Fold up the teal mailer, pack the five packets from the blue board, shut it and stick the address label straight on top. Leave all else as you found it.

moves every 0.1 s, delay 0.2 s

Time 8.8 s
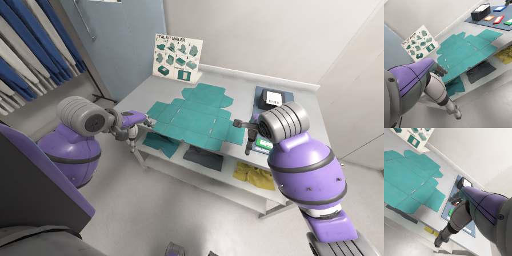C549 R552599323500600500535500594096t515488623i521606624m504606625r487607622e575591245 L456599325500600500465500406096t515512623i521394624m504394625r487393622e415595252 E520549

hold
B500501500
B501504500
B502508500
B503513500
B504517500
B505521499
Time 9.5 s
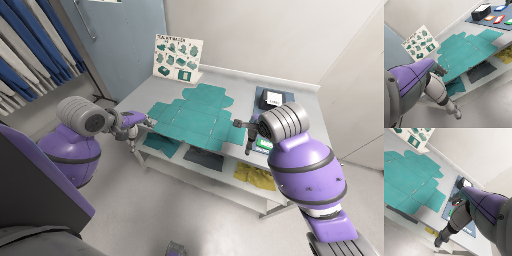C549 R552599324500600500535500594096t515488623i521606624m504606625r487607622e574591246 L455599325500600500465500406096t515512623i521394624m504394625r487393622e414595253 E520549

B506524499
B507528500
B508530500
B509533499
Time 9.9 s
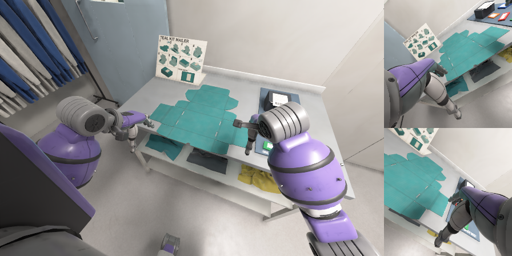C549 R552599324500600500535500594096t515488623i521606624m504606625r487607622e574591246 L455599325500600500465500406096t515512623i521394624m504394625r487393622e413595253 E520549

B509535499
B509536500
B509538500
B509539499
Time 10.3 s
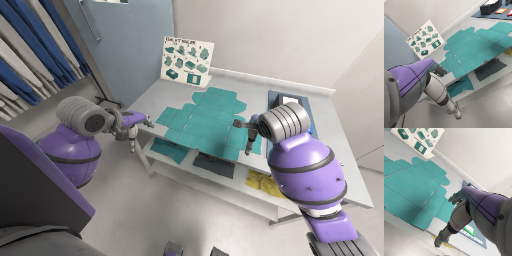C549 R552599323500600500535500594096t515488623i521606624m504606625r487607622e573591246 L455599325500600500465500406096t515512623i521394624m504394625r487393622e413595253 E520549

B510539499
B510539499
B509538499
B509538499
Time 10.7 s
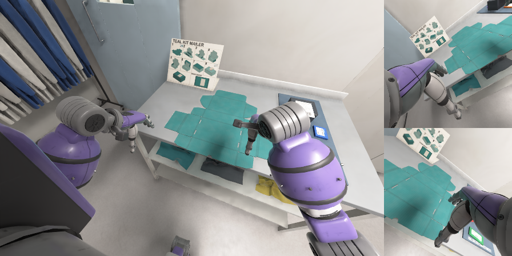C549 R552599323500600500535500594096t515488623i521606624m504606625r487607622e576591245 L456599325500600500465500406096t515512623i521394624m504394625r487393622e415595252 E520549

B509535500
B508533500
B508531500
B507528499
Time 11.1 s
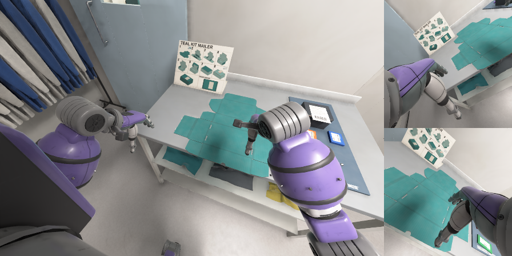C549 R552599323500600500535500594096t515488623i521606624m504606625r487607622e574591246 L456599325500600500465500406096t515512623i521394624m504394625r487393622e414595253 E520549

B506525499
B505522500
B505519500
B504514500
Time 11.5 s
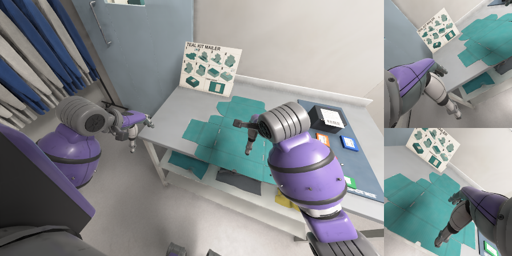C549 R552599323500600500535500594096t515488623i521606624m504606625r487607622e575591246 L456599325500600500465500406096t515512623i521394624m504394625r487393622e414595253 E520549

B503510500
B501506500
hold
hold
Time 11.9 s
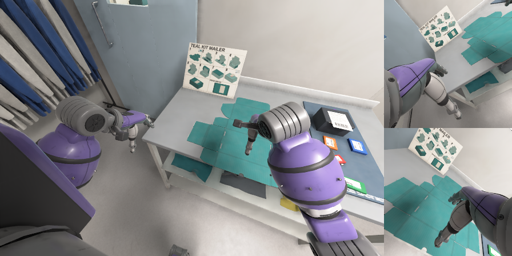C549 R552599323500600500535500594096t515488623i521606624m504606625r487607622e575591245 L456599325500600500465500406096t515512623i521394624m504394625r487393622e415595252 E520549

hold
hold
hold
hold
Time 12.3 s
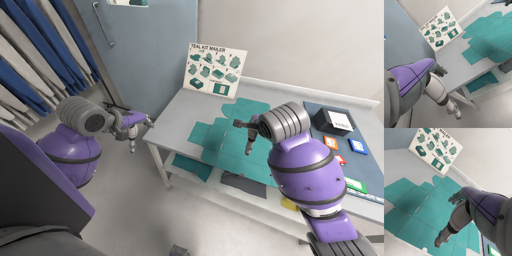C549 R552599324500600500535500594096t515488623i521606624m504606625r487607622e575591245 L456599325500600500465500406096t515512623i521394624m504394625r487393622e415595252 E520549

hold
hold
R500505500e497505500 L500504500e497501500
R500513499499500500500e493516500 L500512499499500500500e492504500
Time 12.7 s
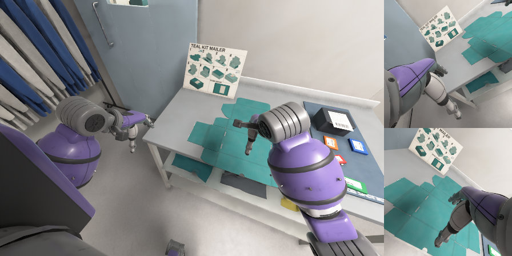C549 R552599323500600500535500594096t515488623i521606624m504606625r487607622e575591245 L456599325500600500465500406096t515512623i521394624m504394625r487393622e415595252 E520549

R499521499e490528502 L499520499e488510501
R499526499499500501500e489534503 L499530498497500501500e490516499
R499528500e489534501 L498543495495500502500e495520494
R500524500e491531501 L498544494495500502500e498521492
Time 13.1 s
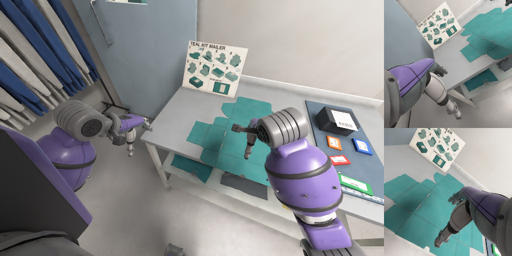C549 R550601319499600498535502594096t515488623i521606624m504606625r487607622e570595241 L454601320499600497466497406096t515512623i521394624m504394625r487393622e410592247 E520549

R500521500e492530503 L498539494495500502500e499522495
R501518500e493527505 L498532495496500502500e499521498
R500519501e493526504 L498532495496500502500e499520498
R500518501e494525503 L498530495496500501500e499520498
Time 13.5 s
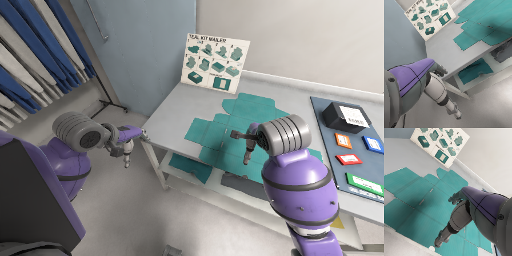C549 R549600314499600498535502594096t515488623i521606624m504606625r487607622e565597238 L451608313496599490466489407096t515512623i521394624m504394625r487393622e407590241 E520549

R500518501501500499500e493525503 L499528495497500501500e499519498
R500518500e492526502 L499528496497500501500e499520498
R500516500e491524503 L498525496497500501500e498519499
R500511501e490522507 L498518497e498518502
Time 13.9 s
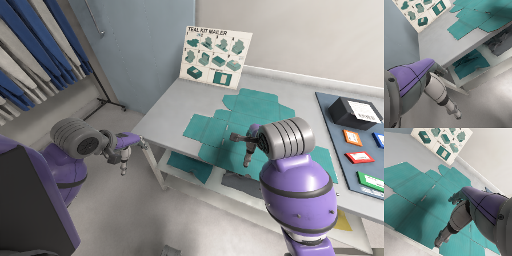C549 R548599312500600499535501594096t515488623i521606624m504606625r487607622e561598236 L449611308494599485466484407096t515512623i521394624m504394625r487393622e406589237 E520549

R500505501501500500500e490514505 L500509499
Re494505501
hold
hold
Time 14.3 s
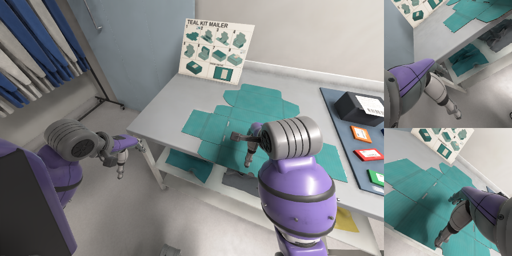C549 R547595311500600501535500594096t515488623i521606624m504606625r487607622e557598236 L449609306494598483466482408096t515512623i521394624m504394625r487393622e405588236 E520549

hold
E499500
E484504
L500500500 E458510
E433516
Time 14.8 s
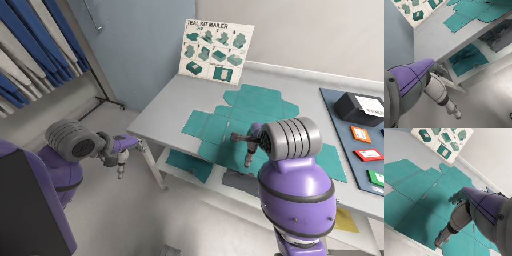C550 R546596311500600500533500594096t515488623i521606624m504606625r487607622e557598237 L448610305494598483467482407096t515512623i521394624m504394625r487393622e405588234 E520550

E422519
E436516
hold
R500500500
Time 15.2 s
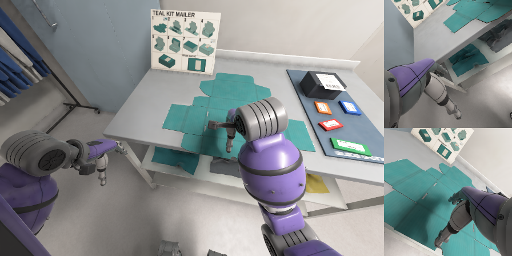C553 R524594321500600500509500600096t515488623i521606624m504606625r487607622e553597251 L430608290499598482492482402096t515512623i521394624m504394625r487393622e407587211 E505553

hold
hold
hold
hold
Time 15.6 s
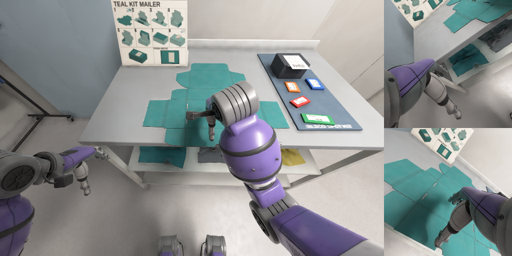C554 R516594323500600500500500600096t515488623i521606624m504606625r487607622e551597256 L425608284500598482500482402096t515512623i521394624m504394625r487393622e409587203 E500554

hold
R511492510e513492514 L490480505
R521484520e528484526 L483460512e472485527
R529484524499499500500e533481526 L488457520505502500500e468480528
R532490521498498500500e527486516 L497465524510503500500e480487521
R535495517498496500500 L506471527513504499500
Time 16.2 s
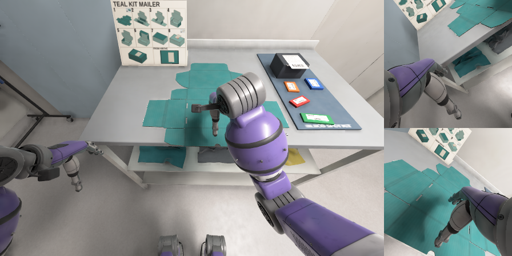C554 R523589330500600500499500600096t515488623i521606624m504606625r487607622e560592264 L421595289500599485499485401096t515512623i521394624m504394625r487393622e400582211 E500554

R537499516498495500500 L514476532514505499500
R538502516497495499500 L524489538507506500500
R538502515497495499500 L531499542499507501500e496495556
R538502515497495500500 L534503544496507501500e505496563
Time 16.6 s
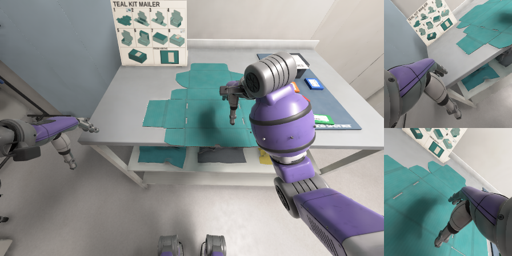C554 R537588336500600496493504600096t515488623i521606624m504606625r487607622e570588267 L425586301500600501493501400096t515512623i521394624m504394625r487393622e396580224 E500554

R538502515497495500500 L536504545495506500500e515499563
R538501515498495499500 L537504544495506500500e523500559
R538501516498495499500 L537504545495507501500e529499556
R537501515497495500500 L536504544495507501500
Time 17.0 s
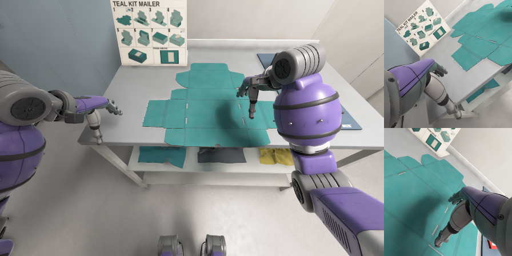C554 R553589342502600491486509599096t515488623i521606624m504606625r487607622e578583268 L439587319499600494484494401096t515512623i521394624m504394625r487393622e402578251 E500554

R537502515497495500500 L536505544496506500500
R538503515498495499500 L535509545497504500500
R536505516498495499500 L531514545499503500500
R530513518 L528518545
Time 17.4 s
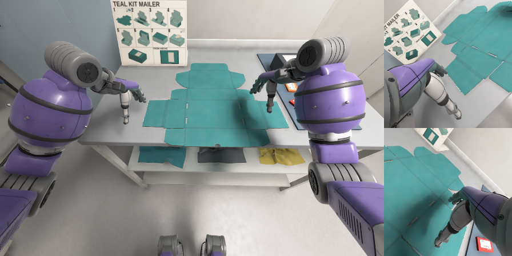C554 R569590349503599487478513597096t515488623i521606624m504606625r487607622e585577271 L454589338497599487475486404096t515512623i521394624m504394625r487393622e416576271 E500554

R522520518 L526519541
R513515512 L517513526
R505506504
hold
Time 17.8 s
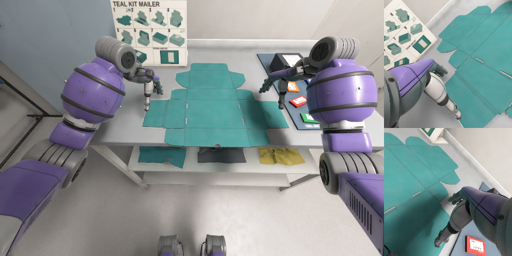C554 R581596356504599485475515596096t515488623i521606624m504606625r487607622e587573273 L465596356496599485474485405096t515512623i521394624m504394625r487393622e427573281 E500554

hold
R500507499 L502508499
R500514497 L504514498
R500517496 L505517497
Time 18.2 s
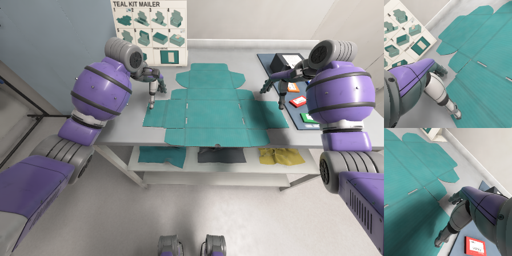C554 R581596357504599486475514596096t515488623i521606624m504606625r487607622e587574273 L466596357496599486474486405096t515512623i521394624m504394625r487393622e427574280 E500554

R500515496 L505515497
R500511497 L503512497
hold
hold
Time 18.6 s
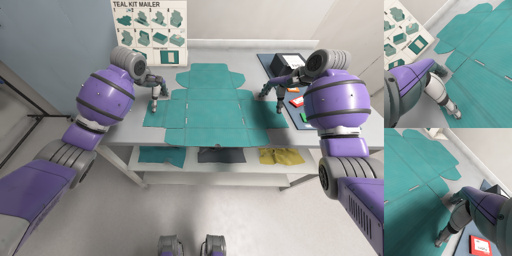C554 R581601356504599489475512596096t515488623i521606624m504608624r487607622e587577271 L468601357497599489474489404096t515512623i521394624m502393624r487393622e428577279 E500554

Lm503500502
R499508499m501499502 L501509498
R495504497m501498502 L503505495
R491500494 L504501491m504500502
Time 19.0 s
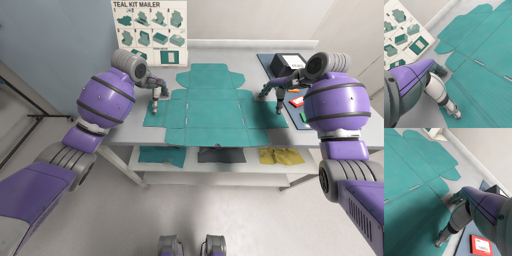C554 R581601356504599490475511596096t515488623i521606624m504607624r487607622e587577270 L467601357497599490474490404096t515512623i521394624m502394624r487393622e428577278 E500554

R490500488 L504501485
R491501483 L501501480
R493501478m501497501 L498502477m501504501
R493501476 L495502476m500505501
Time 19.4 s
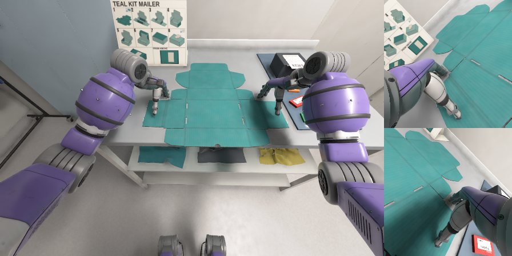C554 R578600352504599488475513596096t515488623i521606624m504607625r487607622e587579267 L469600352497599489474488404096t515512623i521394624m505390625r487393622e426578275 E500554

R490501476 L489502477
R484502477 L483502477m499505501
R479502478 L478502478m499505500
R476502479m500498500 L475503479
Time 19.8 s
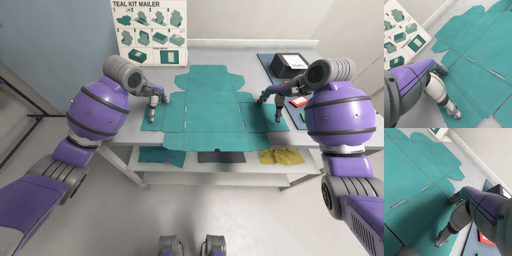C554 R574600342504599487475513596096t515488623i521606624m504606626r487607622e588583260 L465600342497599488474488404096t515512623i521394624m506392626r487393622e420581269 E500554

R474502479 L475502480m499504500
R474502479 L475502479
R474502479 L474502479m498502501
R475502480 L475502480
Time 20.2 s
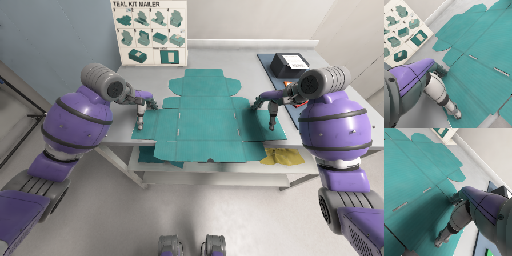C554 R565600333504599487475513596096t515488623i521606624m504606626r487607622e586587255 L456600334497599488473487404096t515512623i521394624m505395625r487393622e411582260 E500554

R480502482e491508493 L481502482m499501500
R488502485 L489502486m499501500
R494502488m501500500 L495502488
R497502490 L498502490
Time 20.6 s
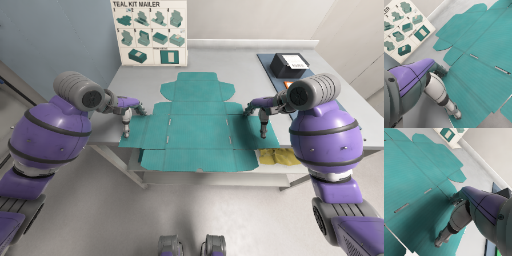C554 R556600326504599487475513596096t515488623i521606624m503605625r487607622e583590251 L447600326497599488473487404096t515512623i521394624m504395625r487393622e405581252 E500554

R499501494 Lm500501501
Lm501501501
L500502499
hold
